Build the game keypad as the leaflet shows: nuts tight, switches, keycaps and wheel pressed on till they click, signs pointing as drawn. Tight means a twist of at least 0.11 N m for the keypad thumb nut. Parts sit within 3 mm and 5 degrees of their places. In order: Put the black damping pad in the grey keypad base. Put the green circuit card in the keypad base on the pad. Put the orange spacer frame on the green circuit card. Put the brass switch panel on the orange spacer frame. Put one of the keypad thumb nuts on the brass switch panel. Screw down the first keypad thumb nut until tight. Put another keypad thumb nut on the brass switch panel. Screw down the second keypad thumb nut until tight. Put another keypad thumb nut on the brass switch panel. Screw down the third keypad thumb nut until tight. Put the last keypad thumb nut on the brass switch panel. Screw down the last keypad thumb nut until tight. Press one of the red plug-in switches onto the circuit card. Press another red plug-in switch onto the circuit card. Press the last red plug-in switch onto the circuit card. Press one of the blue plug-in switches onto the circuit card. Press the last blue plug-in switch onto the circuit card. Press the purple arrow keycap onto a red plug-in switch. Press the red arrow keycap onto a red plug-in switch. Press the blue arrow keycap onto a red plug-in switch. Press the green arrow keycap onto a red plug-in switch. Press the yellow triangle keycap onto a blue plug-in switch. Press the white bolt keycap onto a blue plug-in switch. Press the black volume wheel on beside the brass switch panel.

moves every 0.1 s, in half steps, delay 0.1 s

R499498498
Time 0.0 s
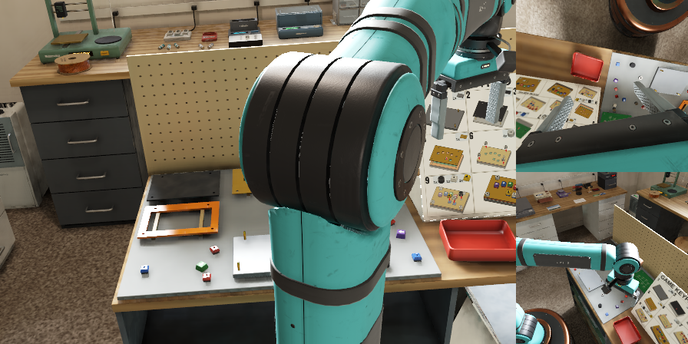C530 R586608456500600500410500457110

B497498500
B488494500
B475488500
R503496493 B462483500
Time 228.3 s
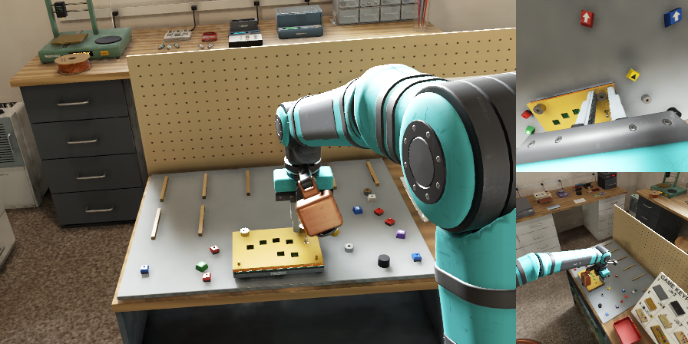C530 R517666470500600500600500503022

hold
R500498497500500500496
hold
hold
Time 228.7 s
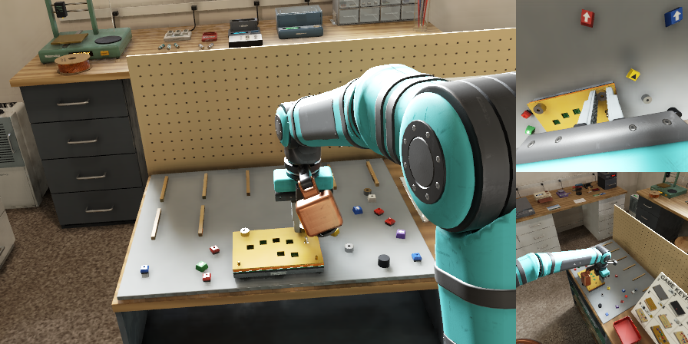C530 R517666470499600500600501503017

hold
R500496497500500500496
R500496497500512500500
R499496498500530500500
R500496500499560498500
R502496499499590498500
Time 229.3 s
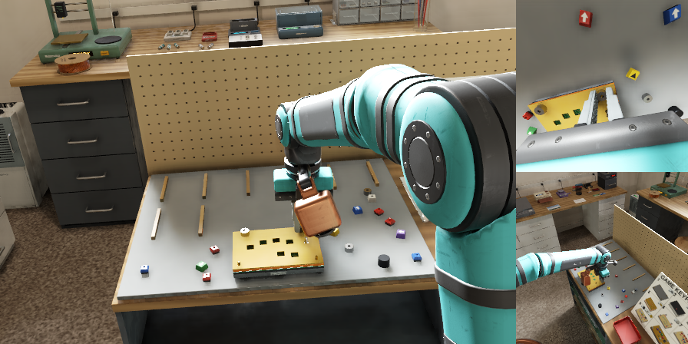C530 R517666470499600500600501495016

R502496499500614500500
R500496497500628500500
R500496497500634500500
R499494498500636500500
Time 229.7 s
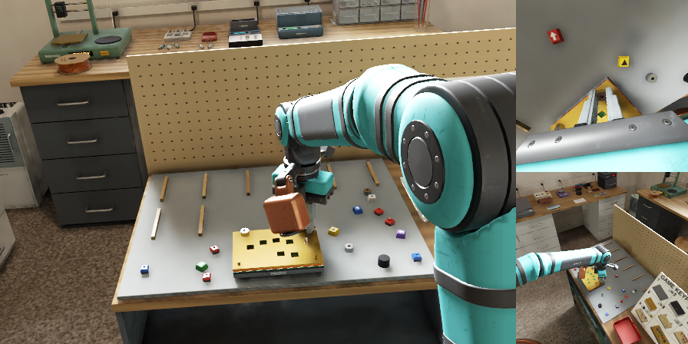C530 R517666470500600500585500448016

R499494498500636500500
R500494500500636500500
R500494500501636502500
R499494498501636502500
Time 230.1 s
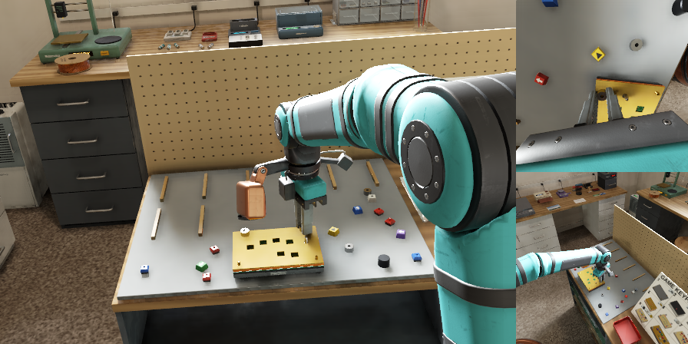C530 R517666470500600499521499402016

R499494498501636502500
R499494498500636500500
R499494498500636500500
R499494498500636500500
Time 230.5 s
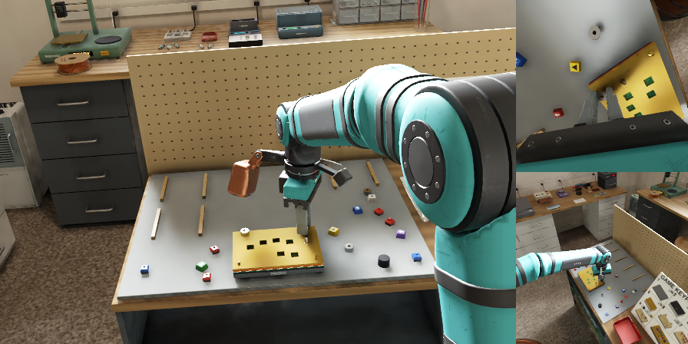C530 R517666470499600499451499413016

R499494498502636499500
R500494497502636499500
R500496497502636499500
R500496497500636500506
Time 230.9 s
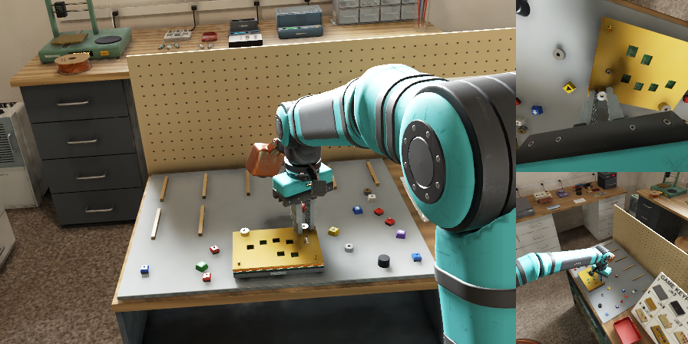C530 R517666470499600500409499459018

R500496497500636500500
R500496500500636500500
R502496499499636498500
R502498499499636498500
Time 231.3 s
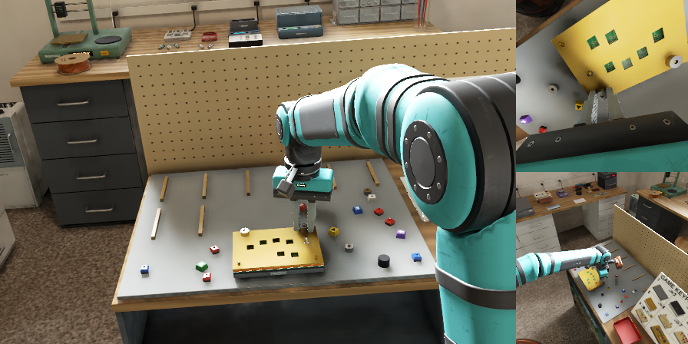C530 R517666470499600500404499529018

R502498499499636498500
R500498500500636500500
R499498498500636500500
R497498500500636500500
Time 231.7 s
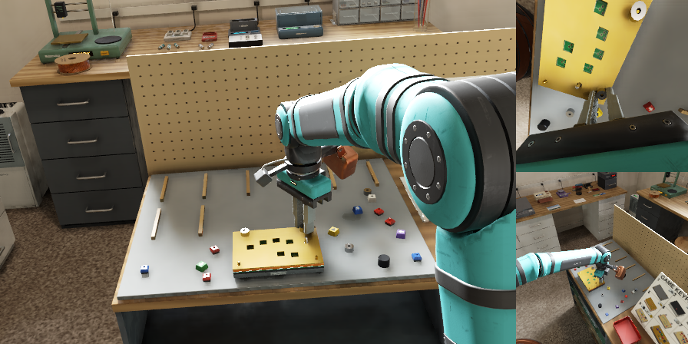C530 R518666470500600500456499590018

R497498500498624501500
R497500500498606501500
R498500501500576500500
R498500501500546500500
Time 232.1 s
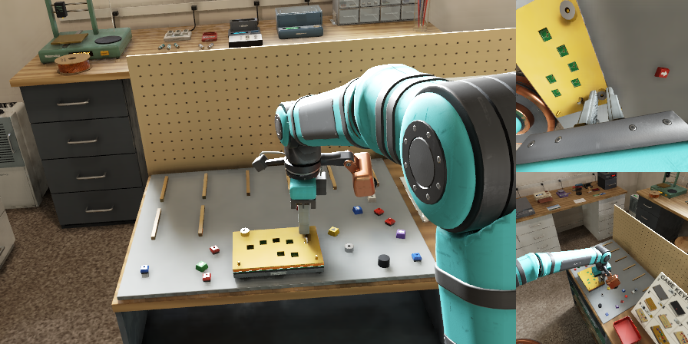C530 R517666470499600500518500598017

hold
hold
hold
hold
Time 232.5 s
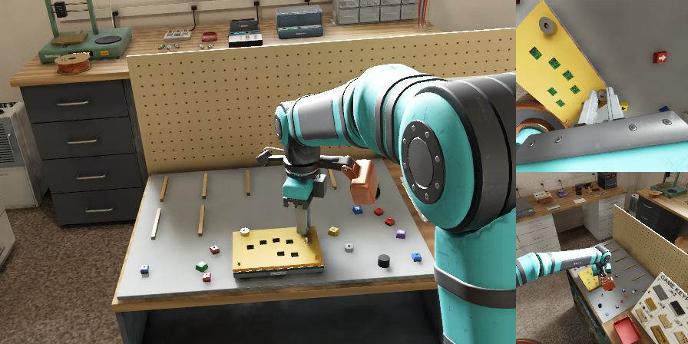C530 R517666470500600500532500595017

hold
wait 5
R500498500502514499500
R500498500500530500500
R500498500500556500500
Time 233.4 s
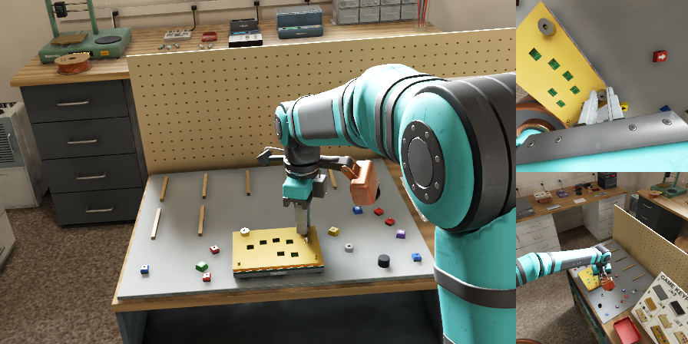C530 R517666470500600500538500593017

R499498498500574500500
R499498498500588500500
R500498497500592500500
R500498497500582500500
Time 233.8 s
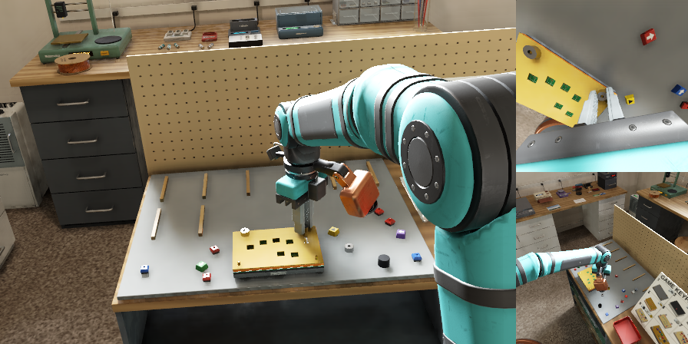C530 R517666470500600500572500569017

R500496497500566500500
R500496497500544500500
hold
hold
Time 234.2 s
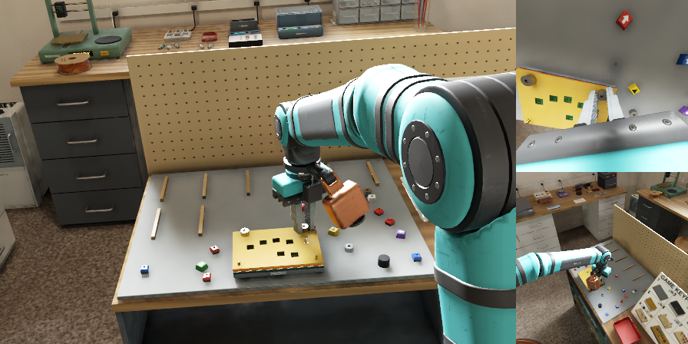C530 R517666469500600500589500546017

hold
hold
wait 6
R499496498500500500514
R499496498500500500511
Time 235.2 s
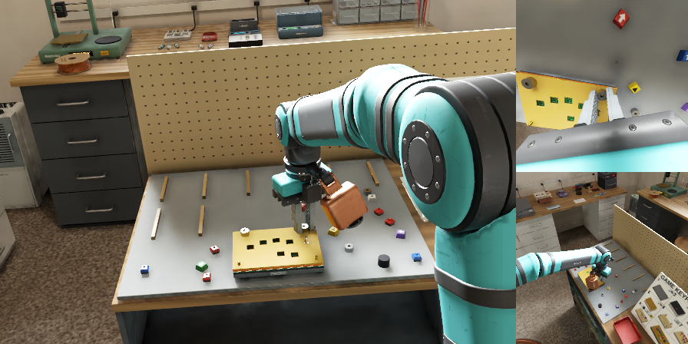C530 R517666469500600500590500544018

hold
hold
hold
hold
R499494498500484500500
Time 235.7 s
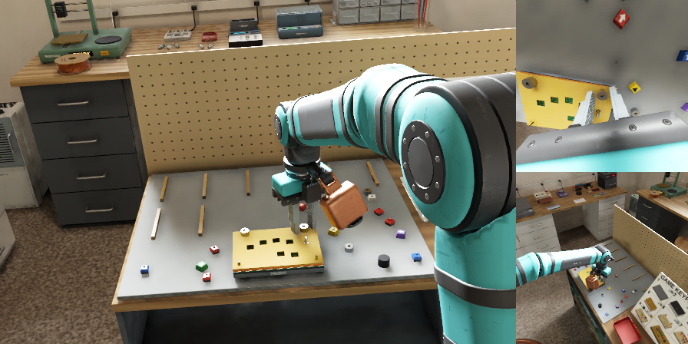C530 R517666469500600500590500544028

R499490498500466500500
R499484498500438500500
R499480498501416502504
R500476500503398500500
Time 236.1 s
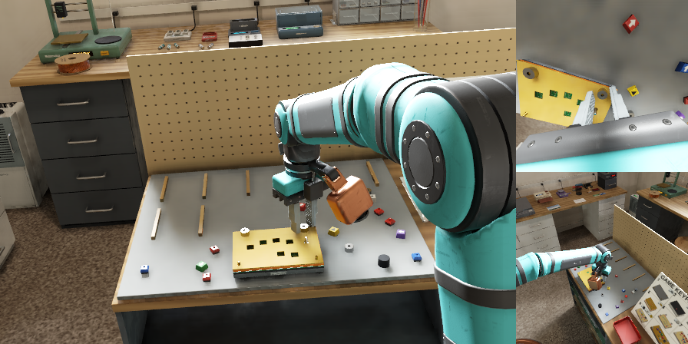C530 R517664470500600500576500566030

R500474500503390500500
R499476498502384499497
R499478498502384499500
R500484497500382500500
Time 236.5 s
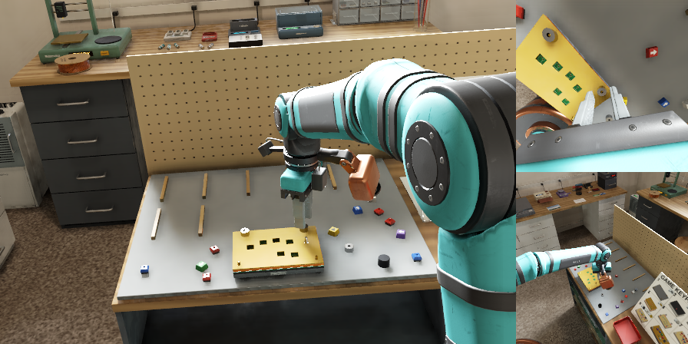C530 R517661470500600500525500597029

R502488496500382500500
R507494495500382500500
R508496494502382499500
R514498492503382500504
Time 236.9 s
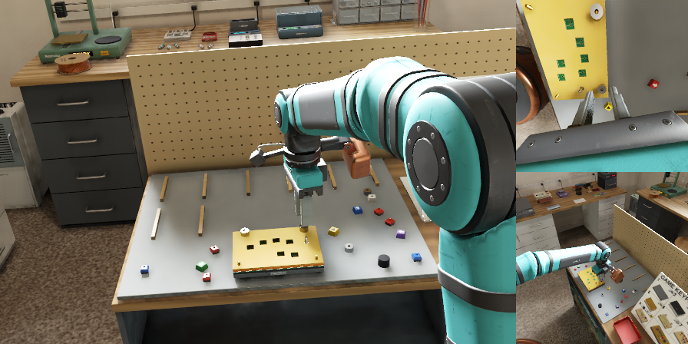C530 R518660470500600500464500593029

R517498490503382500500
R521500488501382502497
R524500485500382500500
R528498485500382500500
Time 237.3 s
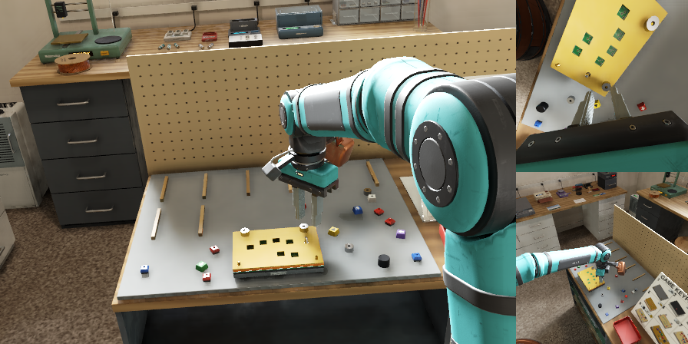C530 R520660469499600500416500554030

R532496482502382499500
R533496481503380500500
R532498480501380502500
R532500480500380500500
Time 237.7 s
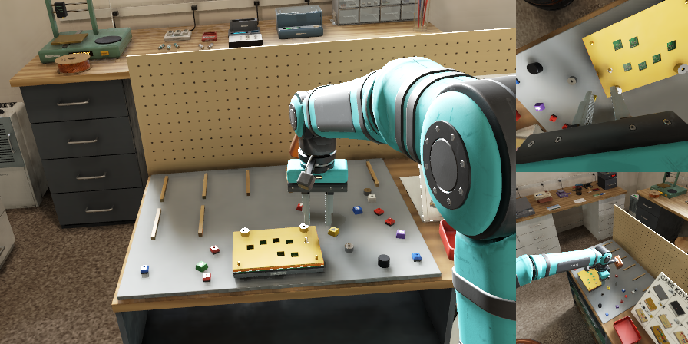C530 R525660466499600500400499493030

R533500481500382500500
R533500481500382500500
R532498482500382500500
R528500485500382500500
